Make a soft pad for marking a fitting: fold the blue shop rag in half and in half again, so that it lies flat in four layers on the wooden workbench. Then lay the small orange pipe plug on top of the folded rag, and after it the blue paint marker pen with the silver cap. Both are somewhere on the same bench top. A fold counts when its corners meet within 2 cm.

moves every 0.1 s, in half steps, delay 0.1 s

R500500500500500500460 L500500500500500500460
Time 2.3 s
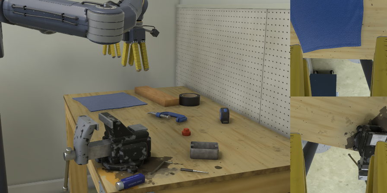C514 R493559605500600500542500409110e474513522 L459566751500600500542500409110e375523761

R492508515500494500460 L490508506500508500460
R479520540500482500460 L472522517500520500460
R464532566500472500500 L457534524500530500500
R458540582500466500500 L454538524500534500500
R456544589500464500460e514548583 L454538524500534500460
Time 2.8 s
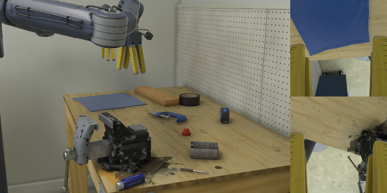C514 R487564615500600500555500417100e476516528 L452571754500600500527500404097e369526763

R454544590500462500460e510554587 L454536527500534500461
R451544590500462500471e504552590 L453536528500536500500
R453544589502462499500 L453536528500536500500
R453546592502462499500 L453538525500534500500
R453546589500462500500e488550590 L453538525500534500500
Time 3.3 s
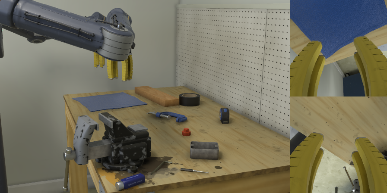C514 R475576639500600500581500441053e478529552 L440581762500600500494500400053e356535766

R453544589500462500500e481554591 L453538525500536500500
R453544589503462500500e475552590 L453538525500536500500e455532500
R454544590503462500500e470550590 L454538527501534502500e453530498
R454544590502462499500e465550591 L454538527501534502500e455526500
R453544589502462499500e460548591 L453536525500534500500e452522500
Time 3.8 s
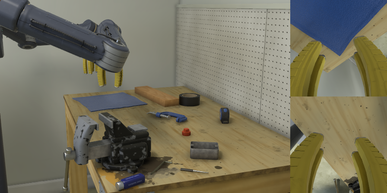C514 R463588664499600500596500473053e474542577 L428591769500600500462500407053e343543767

R453544589502462499500e453546589 L451536526500534500500e451522498
R453544589502462499500e449544587 L453538525500536500500
R454544590502462499500e443542587 L454538527500536500500
R453544589502462499500e436538585 L453536525500534500500
R454544590502462499500e435532583 L453536525500534500500
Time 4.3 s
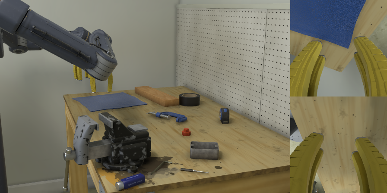C514 R450600688499600499600501509053e461554602 L415601776500600500434500425053e331549767

R454544590502462499500e431526582 L453538525500536500500
R454544588502462499500 L454538527500536500500
R461538577502468499500 L456534525500532500500
R470530560502474499500 L460530521502528499500
R482518537503484497500 L475520514502520499500
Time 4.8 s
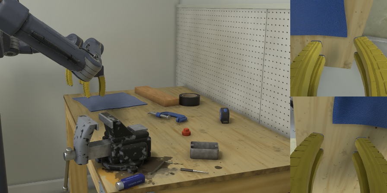C514 R439611711499600499591501541053e443559624 L403611783500600499414500449053e319552766

R495508515 L490508506
L498500501
R502500499501500502500
hold
hold
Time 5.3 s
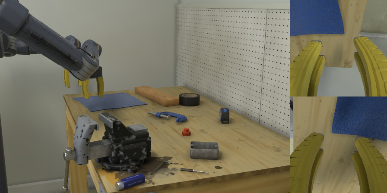C514 R437612714500600500589500546053e439559628 L400613784500600500411500454053e316553765

R498512504 L503512495
R494532511 L508530485
R488548516 L512548477
R486558517 L512560471
R489558515 L509558476
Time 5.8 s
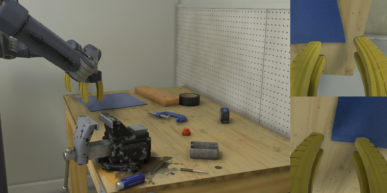C514 R435620717499600500589501546053e436560630 L402620780500600500411500454053e317556763

R495548507 L505548490
R498534501 L502536499
R500524500502500499483 L500526500500500500483
R501514502 L503514500
R504506502500500500465 L504508502500500500465
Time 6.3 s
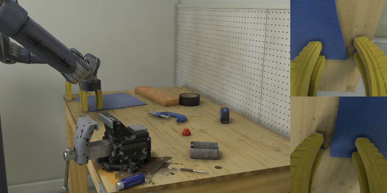C514 R434630718500600500589500546053e431563632 L403630778500600500411500454053e319562759

R507506502 L505508503
R505506503498500501460 L505508503500500503460
R505506503498500501490 L504508502500500503460
R505506503500500500490 L504508502
R507504502500500500495 L505506503
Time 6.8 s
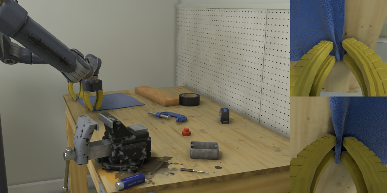C514 R436631719500600500589500546007e431562634 L405631779501600500411501454007e321562759

R507504502 L505506503
R507504502500500500494 L505506503
R506506500500500500490
R503506500498500501490
R500504500498500501495
